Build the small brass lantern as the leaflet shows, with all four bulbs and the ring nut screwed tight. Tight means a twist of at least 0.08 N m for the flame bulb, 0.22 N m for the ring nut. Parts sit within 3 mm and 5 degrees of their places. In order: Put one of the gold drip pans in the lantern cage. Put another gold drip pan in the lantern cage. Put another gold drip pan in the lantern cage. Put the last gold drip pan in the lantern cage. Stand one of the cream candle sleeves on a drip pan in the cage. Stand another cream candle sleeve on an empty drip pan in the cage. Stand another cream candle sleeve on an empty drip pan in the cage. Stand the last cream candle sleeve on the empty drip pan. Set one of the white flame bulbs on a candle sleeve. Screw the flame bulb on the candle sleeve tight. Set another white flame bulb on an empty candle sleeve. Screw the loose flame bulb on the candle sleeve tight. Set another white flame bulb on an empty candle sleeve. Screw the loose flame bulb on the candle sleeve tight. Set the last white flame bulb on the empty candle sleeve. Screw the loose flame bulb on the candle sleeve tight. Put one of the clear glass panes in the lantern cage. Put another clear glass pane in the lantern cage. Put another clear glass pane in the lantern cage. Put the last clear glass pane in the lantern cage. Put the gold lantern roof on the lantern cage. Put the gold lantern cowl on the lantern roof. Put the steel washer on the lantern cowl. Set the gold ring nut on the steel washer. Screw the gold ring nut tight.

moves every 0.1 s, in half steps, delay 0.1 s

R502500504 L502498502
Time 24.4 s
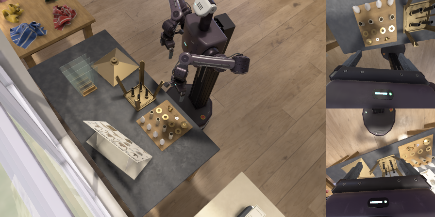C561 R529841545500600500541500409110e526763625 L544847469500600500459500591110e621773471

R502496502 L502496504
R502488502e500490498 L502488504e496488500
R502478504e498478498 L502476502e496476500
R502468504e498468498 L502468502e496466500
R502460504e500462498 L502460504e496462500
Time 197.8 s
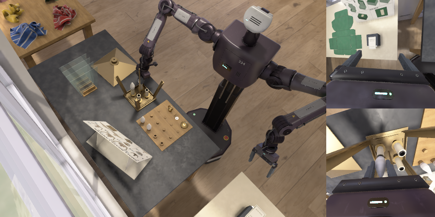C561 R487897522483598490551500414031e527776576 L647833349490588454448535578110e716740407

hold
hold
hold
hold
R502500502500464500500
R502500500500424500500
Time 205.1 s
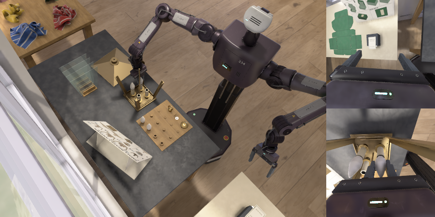C561 R487897522511598484583500556031e523781571 L647833349490588454448535578110e716740407

R500500500500608500500
R500500502500614500500
R502500502500616500500
R502500502500616500500
R502500502500612500500
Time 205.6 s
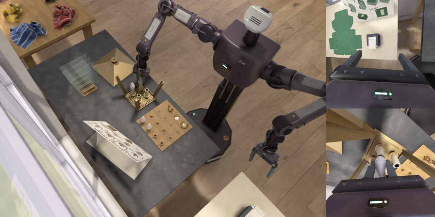C561 R487897522491598483588500453031e526775575 L647833349490588454448535578110e716740407

R502500502500590500500
R502500502498564500515
R502500502498540500509
R502500502500514500500
R502500500500470498500
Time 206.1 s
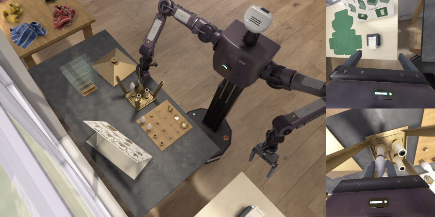C561 R487897522483598490551500414031e526776575 L647833349490588454448535578110e716740407

R504500500500428498500
R502498500500404500500
R502498500500392500500
R502498500500386500500
R504498500500384500500
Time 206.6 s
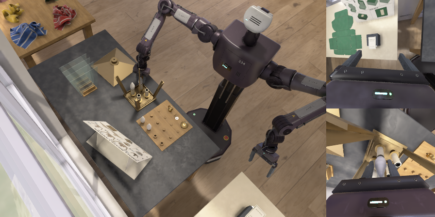C561 R487897522498598481599500487040e526776574 L647833349490588454448535578110e716740407

R504498500500384502500
R502498502500388502500
R502498500500410500500
R504498500500436500488
R504500502500460500500
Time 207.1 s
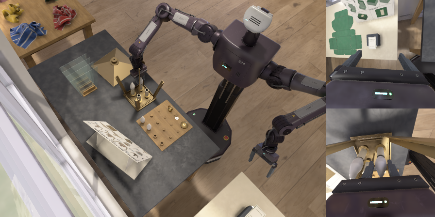C561 R487897522514598486570500571040e523783570 L647833349490588454448535578110e716740407

R502498502500486500500
R502498500500530500500
R502498500500570500500
R502498500500596500500
R502498500500610500495
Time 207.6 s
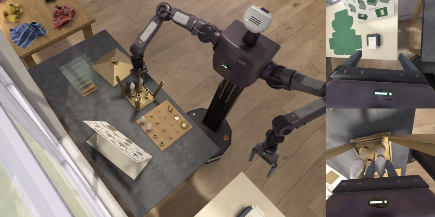C561 R487898522507598482592500539031e524779573 L647833349490588454448535578110e716740407

R502498500500614500500
R502498500500614500500
R502498502500616500500
R502498502500612500500
R502498502500590500500
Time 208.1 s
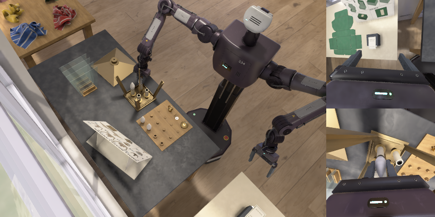C561 R487898522487598485576500435031e526775575 L647833349490588454448535578110e716740407

R502498502498564500514
R502498500498538500509
hold
R502498500500470500500
R502498502500430500500
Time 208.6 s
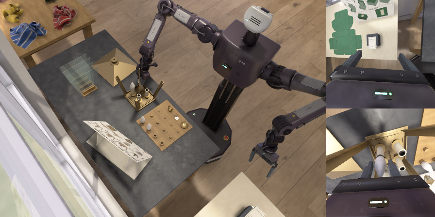C561 R487898522484598488560500420040e526775575 L647833349490588454448535578110e716740407

R502500502500404500500
R504500500500390500500
R504498500500386500500
R502498500500386500500
R502498498500384500500
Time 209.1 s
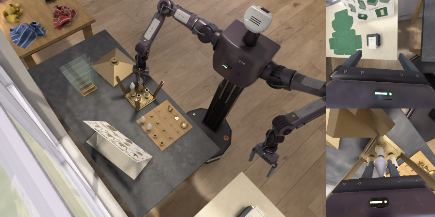C561 R487898522502598480600500510040e525777574 L647833349490588454448535578110e716740407

R504498500502388500500
R504498502502410500500
R504498500500436500488e488516483
R504498500500460502500
R500498500500484502500
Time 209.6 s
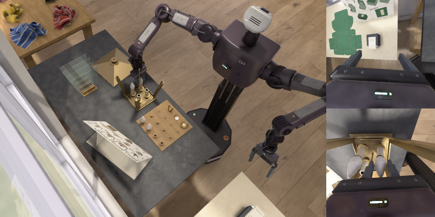C561 R487897522514598487566500575040e522783569 L647833349490588454448535578110e716740407

R504500502500528500500
R502498500500570500500
R502498502500596500500
R502500502498610500500
R500500502498614500500
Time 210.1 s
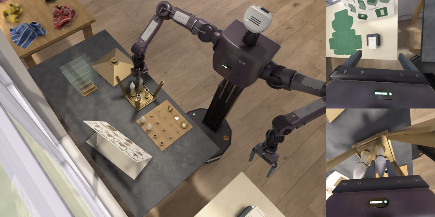C561 R487898522503598481598500517031e525778573 L647833349490588454448535578110e716740407

R500500502500614500500
R502500502500616500495
R502500502500612500500
R502500502500590498500
R502500502498564498514
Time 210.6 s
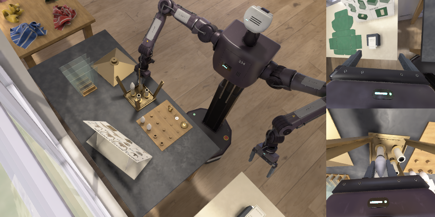C561 R487898522485598487566500425031e526775575 L647833349490588454448535578110e716740407

R502498502498540500509
R502498502500520500500
hold
hold
hold
hold
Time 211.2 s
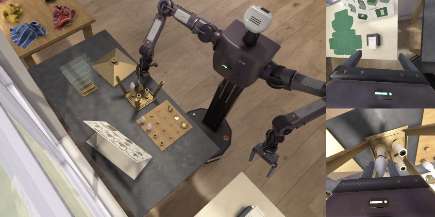C561 R487898522483598490550500413040e526776575 L647833349490588454448535578110e716740407

hold
R502500500500464500500
R504500500500424500500
R504498500500402500500
R502498500500392500500
R502498500500386500500
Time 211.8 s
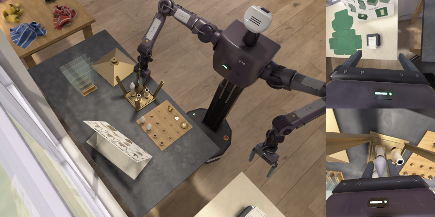C561 R487898522494598482594500466040e526776575 L647833349490588454448535578110e716740407

R504498500500384500500
R504498500500384500500
R504498500500390500500
R504498500500410502500
R504498500500434502488
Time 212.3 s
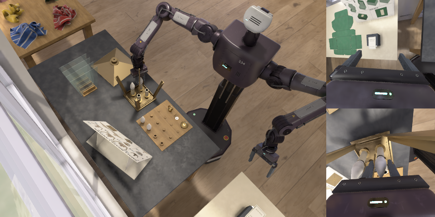C561 R487898522512598485577500563040e523782571 L647833349490588454448535578110e716740407

R502500502500460500500
R502498502500488500500
R502498500500530500500
R502498500502570500500
R502498500500596500495
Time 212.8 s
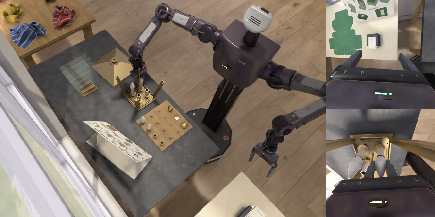C561 R487898522511598484583500556031e523781571 L647833349490588454448535578110e716740407

R502498502500610500500
R500498502500614500500
R502498502500614500500
R502498502500616500500
R502498502500612500500
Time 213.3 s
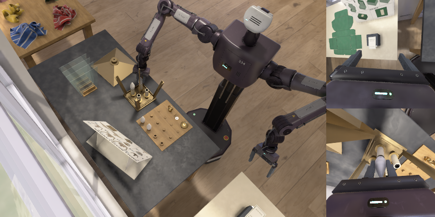C561 R487898522490598483588500453031e526775575 L647833349490588454448535578110e716740407

R502498502498590500500
R502498502498564500514
R502498502500540500509
R502498500500514498500
R502498500498470498500
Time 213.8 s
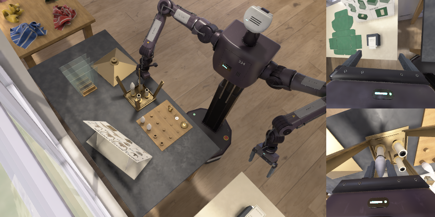C561 R487898522483598490551500414031e526776574 L647833349490588454448535578110e716740407

R504498500498430500500
R504498502500404500500
R502498500500390500500
R504500500500386500500
R504500500500384500500
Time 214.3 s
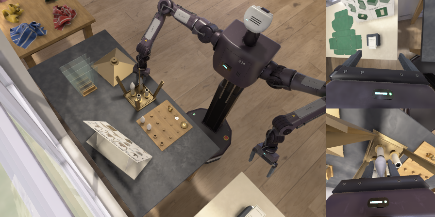C561 R487898522498598481599500487040e525776574 L647833349490588454448535578110e716740407

R504498500500384502500
R502498500500388502500
R502498500500410500500
R504498500500434500488e488518483
R504498502500460502500
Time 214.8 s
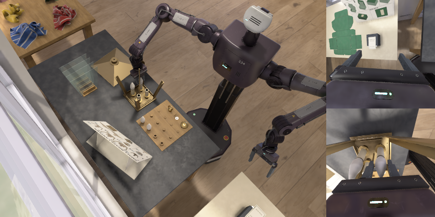C561 R487898522514598486571500571040e523783570 L647833349490588454448535578110e716740407

R502496500500486502500
R504500502502530500500
R502500500500570500500
R502500500500596500495
R502500500500610498500
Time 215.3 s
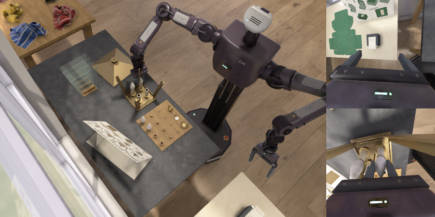C561 R487898522507598482592500538031e524780572 L647833349490588454448535578110e716740407

R500500500500614500500
R502500502500614500500
R502500502498614498500
R502500502498610498500
R502500502498590500500
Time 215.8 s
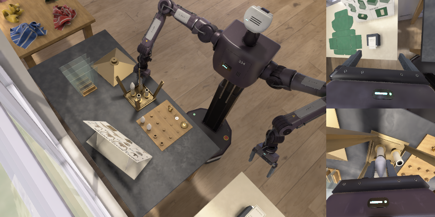C561 R487898522487598485577500436031e526775575 L647833349490588454448535578110e716740407

R502500502498566500515
R502500502498540498509
hold
R502498500500478500500
R502498500500446500500
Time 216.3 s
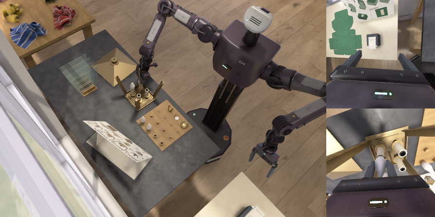C561 R487898522484598489558500418040e526776575 L647833349490588454448535578110e716740407

R502498500498424500500
R502498500498414500500
R502498500500410500500
R504500500502408500500
R504500500500410500500
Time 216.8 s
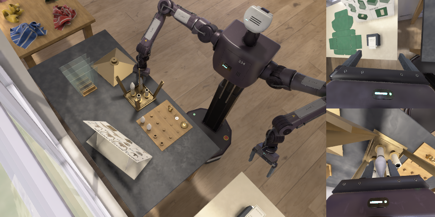C561 R487898522497598481599500486040e525776574 L647833349490588454448535578110e716740407

R504498500500414500500
R502498500500428500500
R502498500500448500488
R502498500500470502500
R504498500500486500500
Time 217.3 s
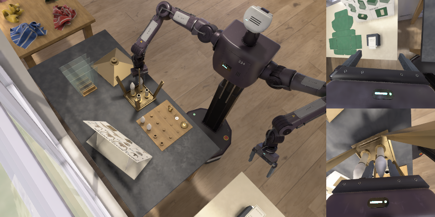C561 R487898522508598482590500543040e524780572 L647833349490588454448535578110e716740407

R504498502500494500500
hold
R502498502500500500494
hold
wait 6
R502498502500530502500
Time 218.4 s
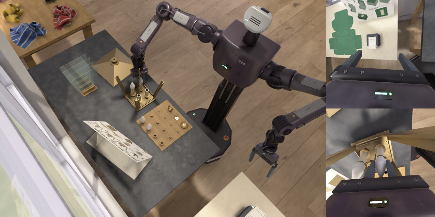C561 R487898522509598482589500546031e524780572 L647833349490588454448535578110e716740407

R502498502500560500500
R502500502500576500500
R502500504500586500500
R502498504500592500500
R502498502500594498500
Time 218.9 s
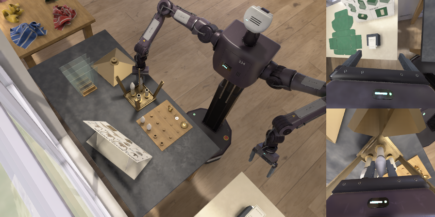C561 R487898522496598480599500484032e526775575 L647833349490588454448535578110e716740407

R500498500500594498500
R500500500500590500500
R500500500500572500500
R500498502500554500500
R500498502498534500500
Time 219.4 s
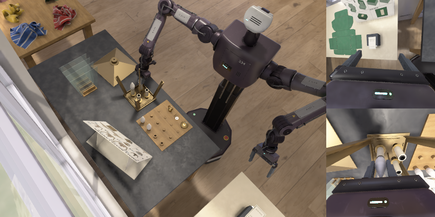C561 R487898522484598489560500420032e526776575 L647833349490588454448535578110e716740407

R500498502498516500500
R502500502500508500500
hold
hold
hold
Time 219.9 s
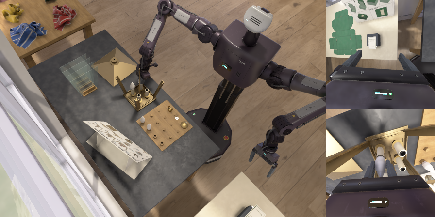C561 R487898522483598490550500414031e526776574 L647833349490588454448535578110e716740407

hold
R502500502500502500515
hold
hold
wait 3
R502494500
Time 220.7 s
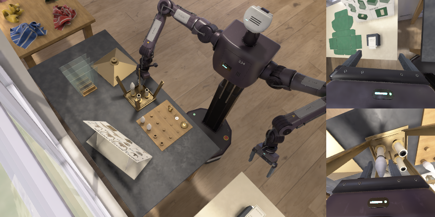C561 R487898523483598490549500413046e526776574 L647833349490588454448535578110e716740407

R502478500
R502460500
R504446500
R511438495500498500507
R534440481498488502500
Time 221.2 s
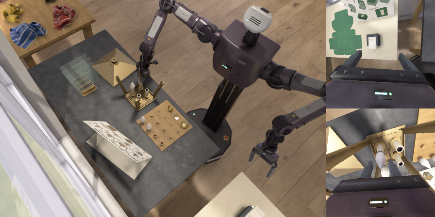C561 R488887522483598490550500413046e528769577 L647833349490588454448535578110e716740407

R556444463494480503500
R572452443494472503500
R578460427494466503500
R571470415492462501500
R562478406492460499500
